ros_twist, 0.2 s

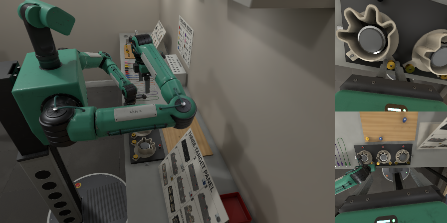R 424 31 368, 0 0 -100, 0 -100 0, 110. L 377 215 18, 0 0 -100, -11 -99 0, 22. Base. Camera 215 -825 900, 29 73 -62, 94 -34 3

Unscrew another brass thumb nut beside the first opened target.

right_twist: {linear: {x: 0.000, y: 0.000, z: 0.000}, angular: {x: 0.00, y: 0.00, z: 0.00}}
right_gripper: {position: 0.110}
left_twist: {linear: {x: 0.000, y: 0.000, z: 0.000}, angular: {x: 0.00, y: 0.00, z: 2.03}}
left_gripper: {position: 0.000}
cmd_vel: {linear: {x: 0.000, y: 0.000}, angular: {z: 0.00}}
